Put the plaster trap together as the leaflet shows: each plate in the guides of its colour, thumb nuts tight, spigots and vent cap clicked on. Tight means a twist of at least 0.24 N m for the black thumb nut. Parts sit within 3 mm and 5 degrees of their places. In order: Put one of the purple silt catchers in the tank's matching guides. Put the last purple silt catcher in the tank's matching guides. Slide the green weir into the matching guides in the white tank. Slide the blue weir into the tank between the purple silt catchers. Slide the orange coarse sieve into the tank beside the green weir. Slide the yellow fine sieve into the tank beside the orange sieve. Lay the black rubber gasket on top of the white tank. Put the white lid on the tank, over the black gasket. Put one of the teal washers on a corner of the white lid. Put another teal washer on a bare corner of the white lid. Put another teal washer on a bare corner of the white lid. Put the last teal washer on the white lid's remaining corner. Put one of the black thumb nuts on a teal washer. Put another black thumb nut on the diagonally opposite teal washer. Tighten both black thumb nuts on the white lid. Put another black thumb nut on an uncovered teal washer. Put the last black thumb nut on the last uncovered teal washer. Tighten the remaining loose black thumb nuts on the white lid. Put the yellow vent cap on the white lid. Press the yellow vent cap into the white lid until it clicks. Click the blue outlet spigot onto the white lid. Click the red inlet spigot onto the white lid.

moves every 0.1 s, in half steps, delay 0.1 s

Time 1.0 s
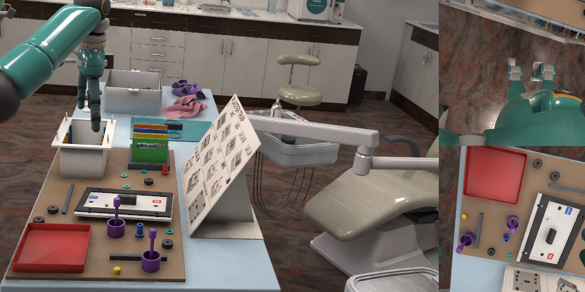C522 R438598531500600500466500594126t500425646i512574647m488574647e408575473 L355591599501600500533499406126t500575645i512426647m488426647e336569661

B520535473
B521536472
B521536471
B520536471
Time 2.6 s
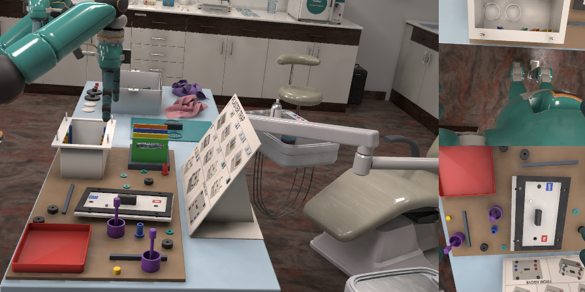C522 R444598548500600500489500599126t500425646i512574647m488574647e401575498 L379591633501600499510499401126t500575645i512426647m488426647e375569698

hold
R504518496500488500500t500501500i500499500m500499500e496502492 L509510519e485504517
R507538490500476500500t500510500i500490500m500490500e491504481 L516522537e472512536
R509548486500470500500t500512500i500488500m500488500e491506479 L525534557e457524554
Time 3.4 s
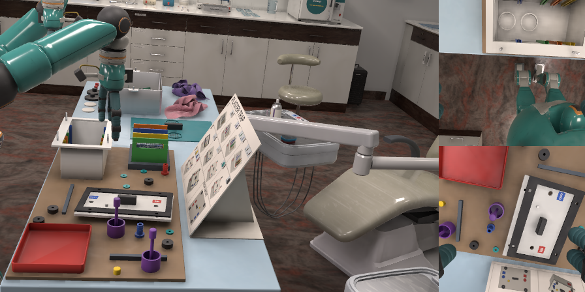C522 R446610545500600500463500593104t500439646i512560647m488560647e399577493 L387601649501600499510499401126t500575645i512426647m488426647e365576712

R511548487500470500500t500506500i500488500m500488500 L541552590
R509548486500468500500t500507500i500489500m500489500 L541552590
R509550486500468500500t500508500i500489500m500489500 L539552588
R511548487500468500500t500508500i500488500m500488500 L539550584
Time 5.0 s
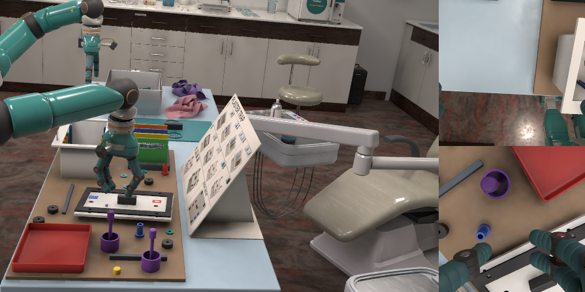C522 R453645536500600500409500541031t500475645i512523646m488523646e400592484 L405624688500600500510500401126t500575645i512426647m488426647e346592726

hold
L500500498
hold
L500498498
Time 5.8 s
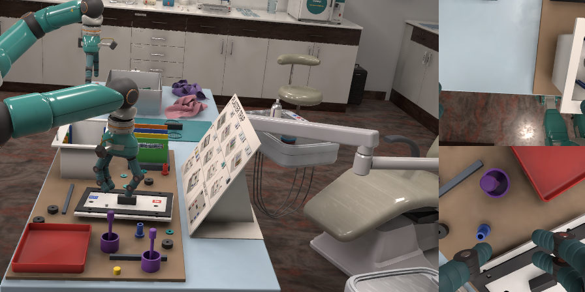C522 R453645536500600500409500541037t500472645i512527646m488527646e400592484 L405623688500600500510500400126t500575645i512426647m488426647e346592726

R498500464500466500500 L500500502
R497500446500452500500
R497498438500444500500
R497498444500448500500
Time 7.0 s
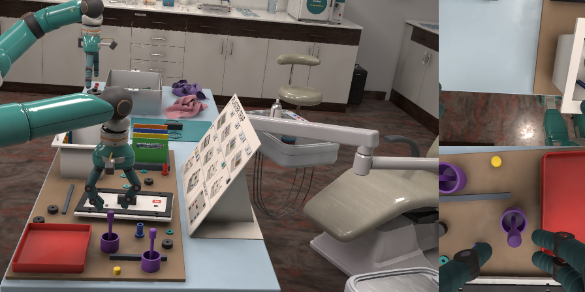C522 R453647520500600500401500489037t500472645i512527646m488527646e393595476 L405623688500600500510500401126t500575645i512426647m488426647e346592726

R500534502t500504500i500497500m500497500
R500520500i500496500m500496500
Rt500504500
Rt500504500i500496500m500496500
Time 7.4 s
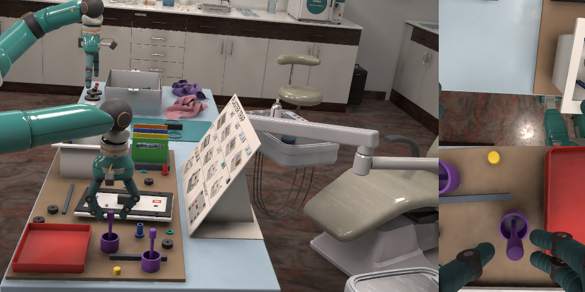C522 R453653520500600500401500489031t500476645i512524646m488524646e393597475 L405623688500600500510500401126t500575645i512426647m488426647e346592726

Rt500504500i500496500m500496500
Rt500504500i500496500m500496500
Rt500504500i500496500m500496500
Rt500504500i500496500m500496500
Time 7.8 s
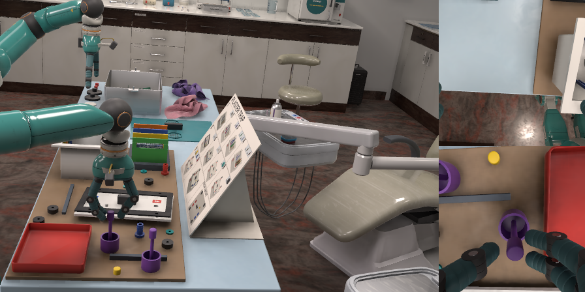C522 R453653520500600500401500489022t500480645i512520646m488520646e393597475 L405623688500600500510500400126t500575645i512426647m488426647e346592726

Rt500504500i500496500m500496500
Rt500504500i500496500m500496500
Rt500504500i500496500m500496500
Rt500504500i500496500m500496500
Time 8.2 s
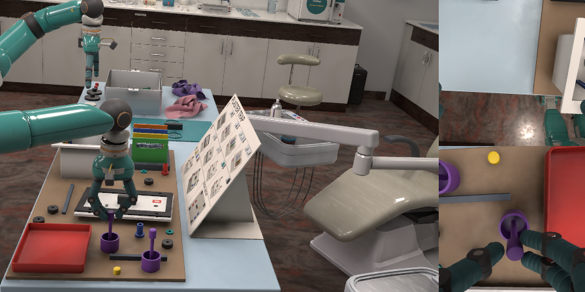C522 R453653520500600500401500489012t500485645i512515646m488515646e393597475 L405623688500600500510500400126t500575645i512426647m488426647e346592726

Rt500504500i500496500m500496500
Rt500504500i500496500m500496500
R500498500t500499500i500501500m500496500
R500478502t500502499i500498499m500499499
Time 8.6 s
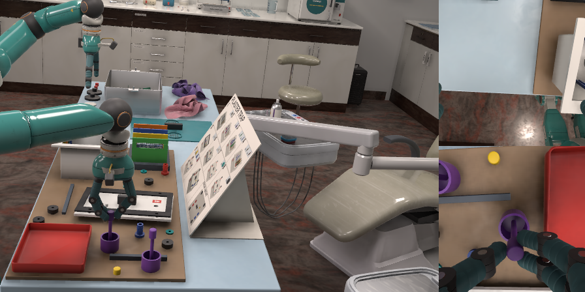C522 R453653520500600500401500489007t500488646i512513647m488512647e393597475 L405623688500600500510500400126t500575645i512426647m488426647e346592726

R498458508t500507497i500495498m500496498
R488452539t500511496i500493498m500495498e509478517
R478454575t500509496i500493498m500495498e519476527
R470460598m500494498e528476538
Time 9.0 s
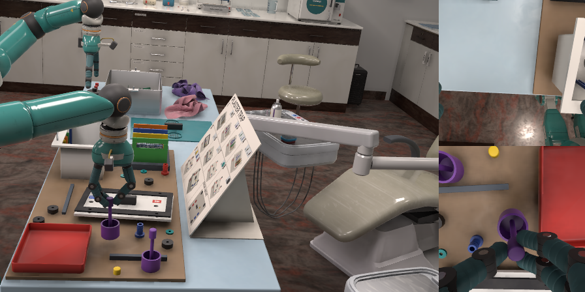C522 R451644526500600500401500489005t500489645i512513647m488511646e394594477 L405623688500600500510500400126t500575645i512426647m488426647e346592726

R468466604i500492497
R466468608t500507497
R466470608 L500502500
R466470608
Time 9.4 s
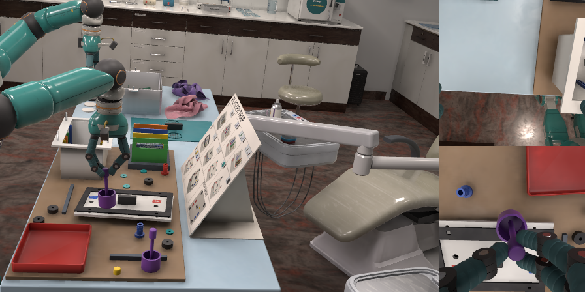C522 R444637548500600499401500489005t500489645i512512646m488511646e401589486 L405623688500600500510500401126t500575645i512426647m488426647e346592726

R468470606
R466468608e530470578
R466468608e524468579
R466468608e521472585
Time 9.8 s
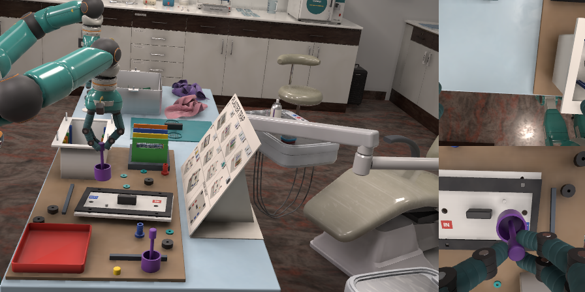C522 R437630572500600499401500489005t500489645i512512646m488511646e408584501 L405624688500600500510500400126t500575645i512426647m488426647e346592726

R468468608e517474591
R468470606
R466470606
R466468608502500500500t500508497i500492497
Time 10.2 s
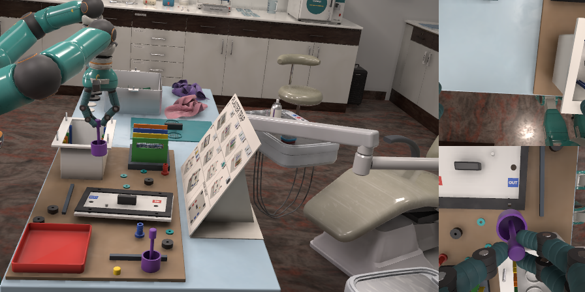C522 R429623598500600499401500489005t500489645i512512646m488511646e412577527 L405624688500600500510500400126t500575645i512426647m488426647e346592726

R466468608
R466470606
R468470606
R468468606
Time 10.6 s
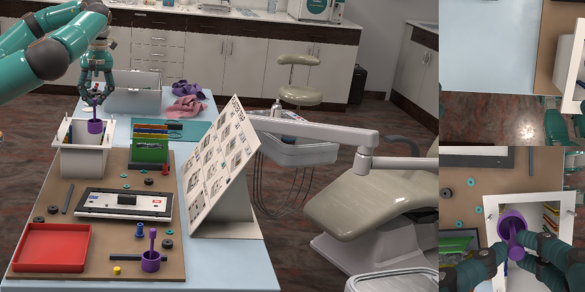C522 R422617618500600500401500489005t500489645i512512646m488511646e411574544 L405624688500600500510500401126t500575645i512426647m488426647e346592726

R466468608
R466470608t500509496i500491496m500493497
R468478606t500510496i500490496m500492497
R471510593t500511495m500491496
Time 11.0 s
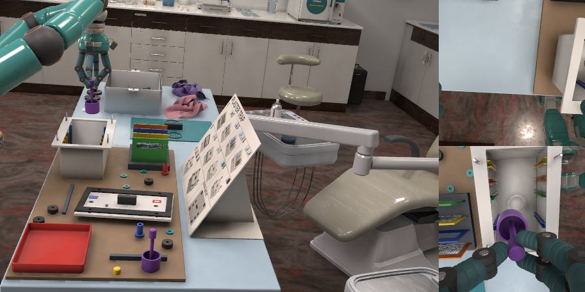C522 R415610642499600500401499489005t500489645i512512646m488511646e402573569 L405624688500600500510500400126t500575645i512426647m488426647e346592726

R478544569
R490556537i500490496
R499550512t500509497i500491497m500493498
R502532500t500507497i500493497m500495498
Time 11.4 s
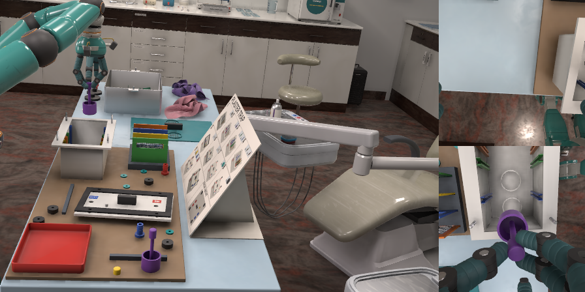C522 R411620654500600500401500489004t500489645i512512646m488510646e395579584 L405624688500600500510500400126t500575645i512426647m488426647e346592726

hold
hold
hold
R500522500500500504500
R500546500500500506500
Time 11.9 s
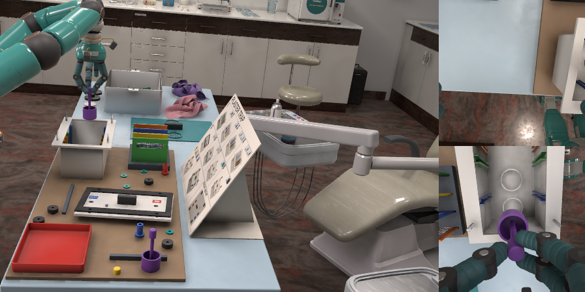C522 R411621654500600500401500489005t500489645i512512646m488511646e396579583 L405624688500600500510500401126t500575645i512426647m488426647e346592726

R502570498
R500580500502500502500
R500584500
R500578500
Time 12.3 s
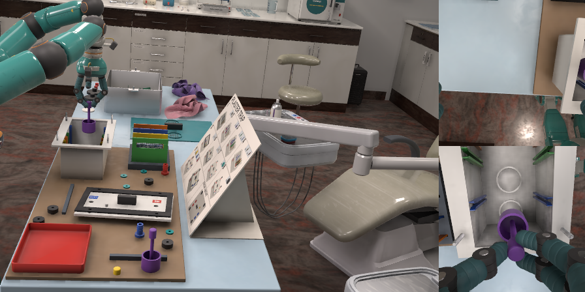C522 R411637654497600500401497489005t500489645i512512646m488511646e402587581 L405624688500600500510500401126t500575645i512426647m488426647e346592726

R498562500
R500544500
R500530500
R500524500
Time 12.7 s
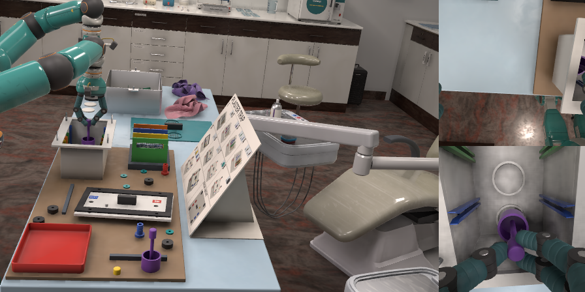C522 R411649654497600500401497489005t500489645i512512646m488511646e405592580 L405624688500600500510500401126t500575645i512426647m488426647e346592726

R500514500
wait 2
Rt500506498i500495499m500496499
Rt500502499i500498499m500499499
Rt500499500i500501500m500501500
Rt500498500i500502500m500502500
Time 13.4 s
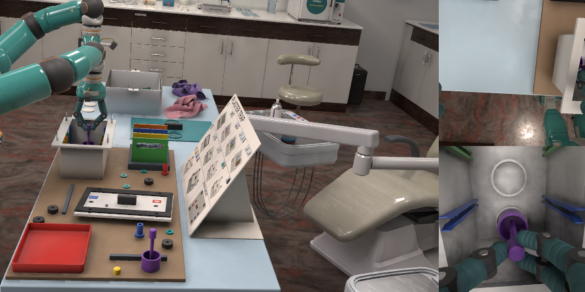C522 R411652654497600501401497489006t500488645i512512646m488511646e405593580 L405624688500600500510500401126t500575645i512426647m488426647e346592726

Rt500497500i500503500m500503500
Rt500496500i500504500m500504500
Rt500492500i500508500m500508500
Ri500505500m500506500
hold
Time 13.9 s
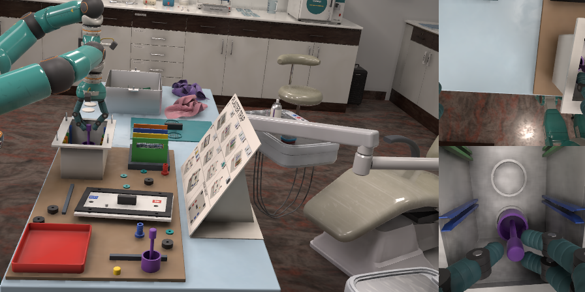C522 R411652654497600501401497489021t500481645i512519646m488518646e405593580 L405624688500600500510500401126t500575645i512426647m488426647e346592726

hold
R500498500
R500488500
R500478500
R500472500
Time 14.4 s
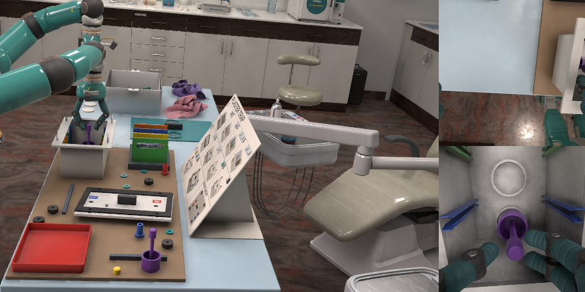C522 R411651654497600500401497489023t500479645i512520646m488520646e405592580 L405624688500600500510500400126t500575645i512426647m488426647e346592726

R500472500
R502482500
hold
hold
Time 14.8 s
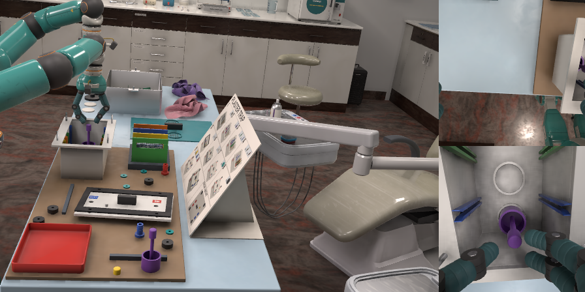C522 R412645654497600501401497489023t500479645i512520646m488520646e404590580 L405624688500600500510500401126t500575645i512426647m488426647e346592726

hold
hold
R500474500
R504448494
R518434467
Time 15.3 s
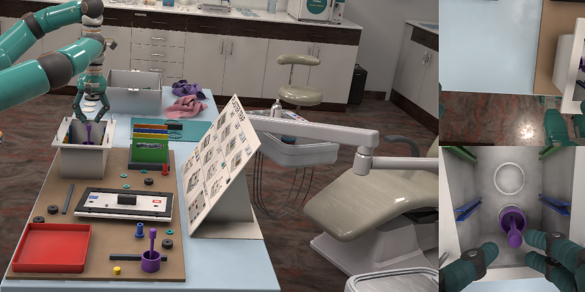C522 R412644654497600501401497489023t500479645i512520646m488520646e404589580 L405624688500600500510500401126t500575645i512426647m488426647e346592726

R530438438
R543464410e535468416
R550492393498500500500t500499500i500501500m500501500
R551508385
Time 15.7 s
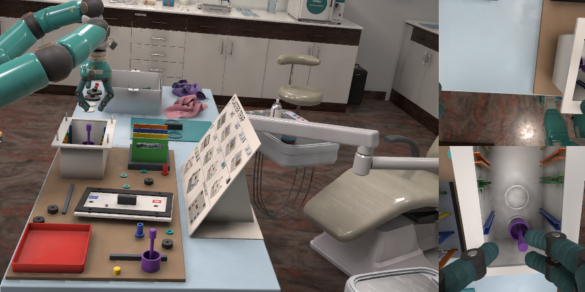C522 R417632642497600501401497489024t500479645i512520646m488520646e407582569 L405624688500600500510500401126t500575645i512426647m488426647e346592726

R551512385i500502500m500502500
R553512385500500500500t500499500i500501500
R553510385t500499500i500502500
R551510385t500499500i500501500
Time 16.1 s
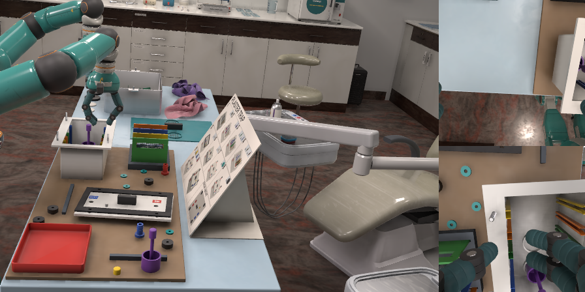C522 R428634617497600501401498489026t500478645i512521646m488521646e415582544 L405624688500600500510500401126t500575645i512426647m488426647e346592726

R550510387498500498500t500498500i500502500m500502500
R550510387
R552510387t500498500i500502500
R552510387e485512417
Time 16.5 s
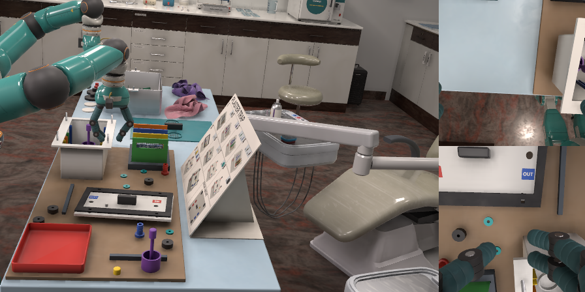C522 R441636590498600501401499489030t500476645i512523647m488523646e415586517 L405624688500600500510500401126t500575645i512426647m488426647e346592726

R551512385t500498500m500502500e479510419
R551510385i500501500e478510429
R553510385i500502500
R552510387498500498500t500499500
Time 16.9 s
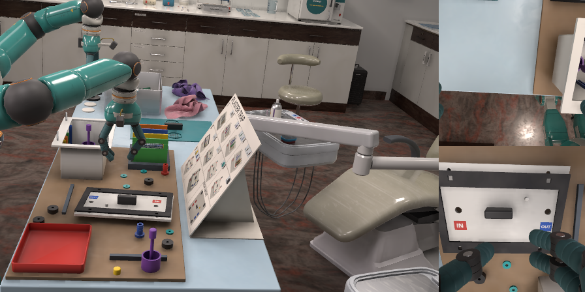C522 R452639565498600501401498489033t500474645i512524647m488525646e410588501 L405624688500600500510500401126t500575645i512426647m488426647e346592726

R553512385t500499500m500502500
R550510387t500499500
R550510387t500499500i500501500
R551510385t500499500
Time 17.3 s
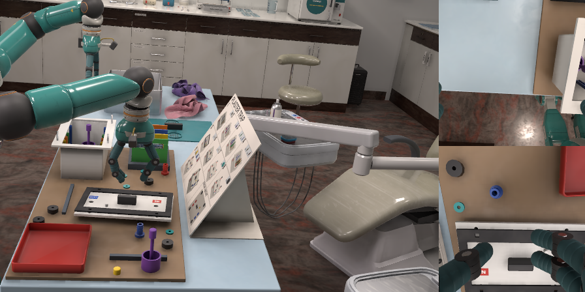C522 R463641540499600500401499489036t500473645i512526647m488526646e406592492 L405624688500600500510500401126t500575645i512426647m488426647e346592726

R550510387
R550512389498500498500
R548510395e498510496
R539508416e504506504
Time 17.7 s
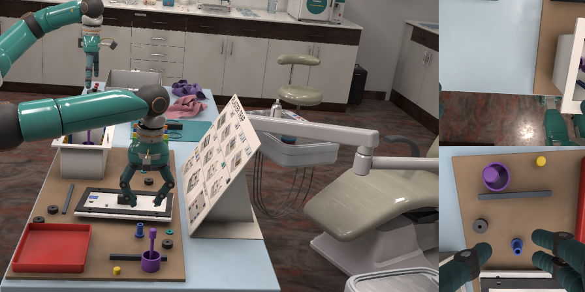C522 R474643515499600500401499489037t500472645i512527647m488527646e405596489 L405624688500600500510500400126t500575645i512426647m488426647e346592726

R527504439e506506506
R514502469e504502504
R505502490500500498500
hold
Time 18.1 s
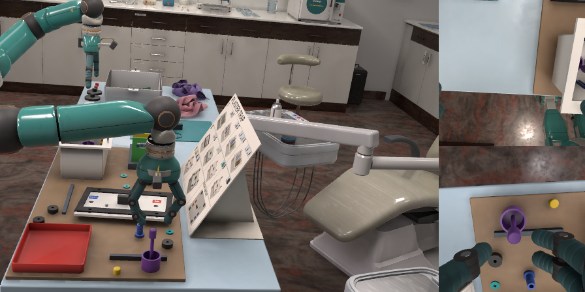C522 R478644504499600500401500489037t500472645i512527647m488527646e406596489 L405623688500600500510500401126t500575645i512426647m488426647e346592726

hold
R500516502
R500532504
R498540502
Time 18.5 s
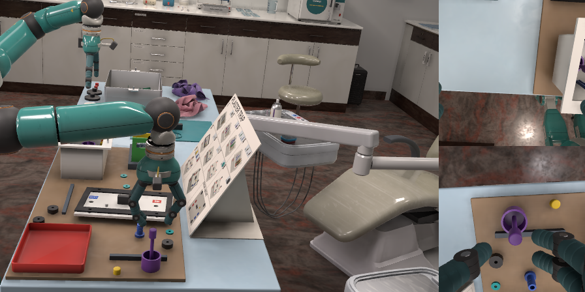C522 R478647504500600500401500489037t500472645i512527647m488527646e406598489 L405624688500600500510500400126t500575645i512426647m488426647e346592726

R498534500t500504500i500496500m500496500
R500520500t500505500i500495500
R500506500t500505500i500495500m500496500
Rt500505500i500495500m500496500
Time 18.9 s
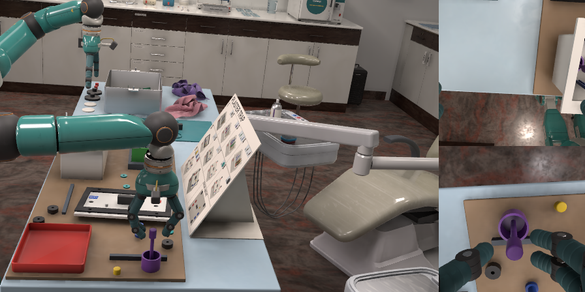C522 R478652505500600500401500489030t500476645i512523647m488524646e406599488 L405624688500600500510500400126t500575645i512426647m488426647e346592726

Rt500505500i500495500m500496500
Rt500505500i500495500m500496500
Rt500505500i500495500m500496500
Rt500505500i500495500m500496500
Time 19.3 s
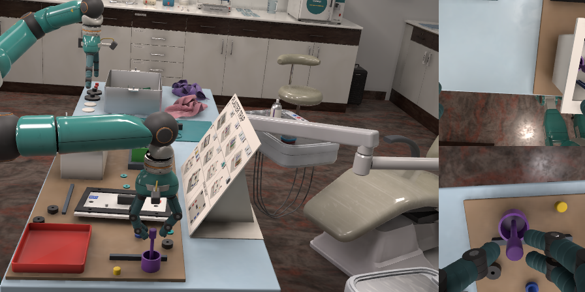C522 R478652505500600500401500489020t500482645i512518647m488520646e406599487 L405624688500600500510500400126t500575645i512426647m488426647e346592726

Rt500505500i500495500m500496500
Rt500505500i500495500m500496500
Rt500505500i500495500m500496500
Rt500501500i500499500m500496500
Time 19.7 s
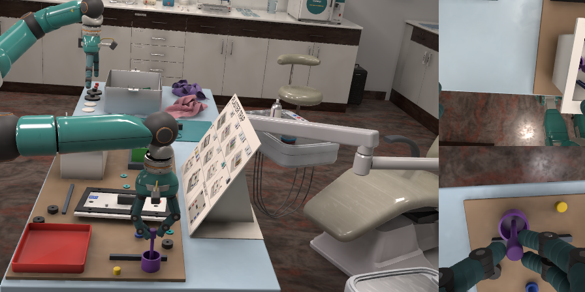C522 R478652505500600500401500489011t500486646i512513647m488516646e406599487 L405624688500600500510500401126t500575645i512426647m488426647e346592726

R500496502t500499499m500496500
R500476502m500496500
R497456510m500498500
R480450541t500506498i500495498m500498499
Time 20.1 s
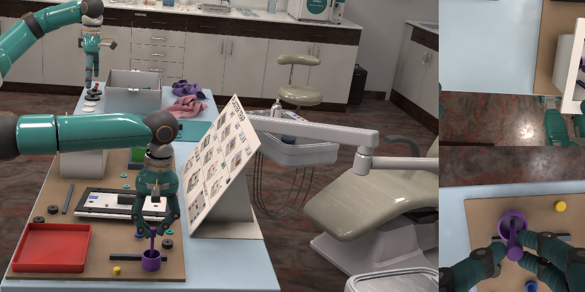C522 R478651505500600500401500489009t500486645i512513647m488512647e406599488 L405624688500600500510500401126t500575645i512426647m488426647e346592726

R462456576t500511497i500492497m500496498
R452462597t500509497
R450468605t500508497m500494497
R448470607t500509497i500491497m500493497e501474516
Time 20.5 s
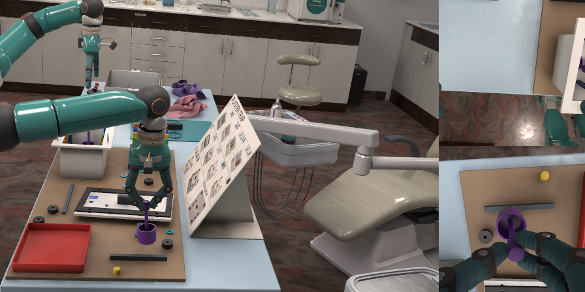C522 R470640522501600500401501489005t500489645i512511647m488512646e404593488 L405624688500600500510500401126t500575645i512426647m488426647e346592726

R448468605t500510496m500492497e507472524
R446468607t500511495i500490496m500492497e510474531
R448470605
R448470607
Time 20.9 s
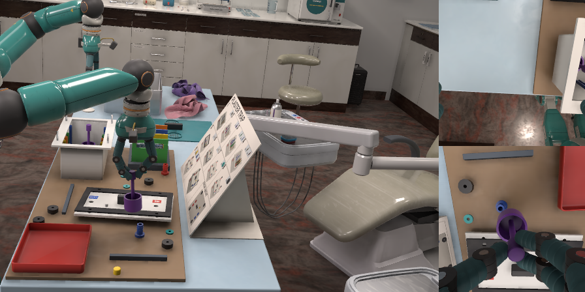C522 R459633545501600500401501489004t500489645i512511647m488511646e406587495 L405624688500600500510500401126t500575645i512426647m488426647e346592726

R448468605
R448470605
R448470607
R448470605e512468571
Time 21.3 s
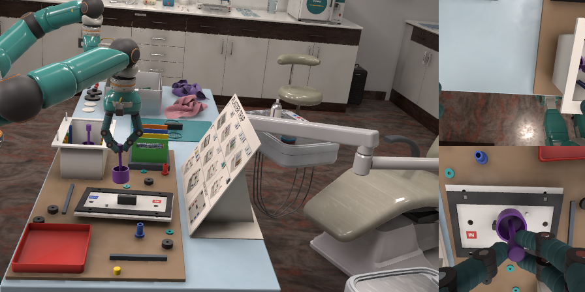C522 R447627568501600500401501489004t500489645i512511647m488511646e410583507 L405624688500600500510500400126t500575645i512426647m488426647e346592726

R448468605
R448468605
R448468607
R448470605
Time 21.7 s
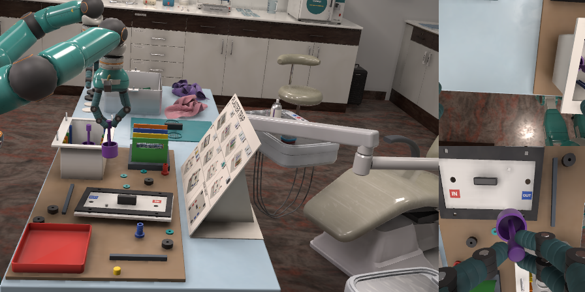C522 R438621588500600500401500489004t500489645i512511647m488511646e411577520 L405624688500600500510500400126t500575645i512426647m488426647e346592726

R448470605
R448470605
R448470605
R446470607
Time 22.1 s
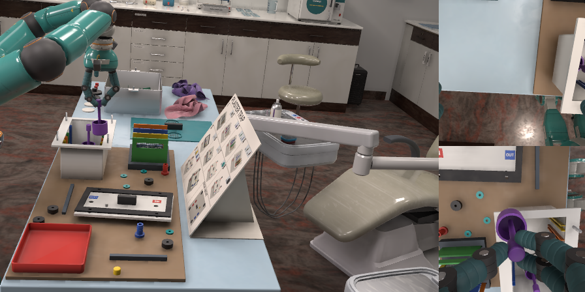C522 R425614614500600499401500489004t500489645i512511646m488511646e409572546 L405624688500600500510500401126t500575645i512426647m488426647e346592726

R448476605
R457508590
R464540572
R480556541
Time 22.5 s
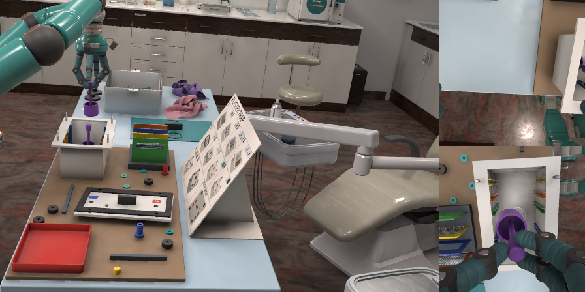C522 R415611633500600499401500489004t500489645i512511646m488511646e404571562 L405624688500600500510500401126t500575645i512426647m488426647e346592726

R493554514e508514502
R500534500
hold
R500500500
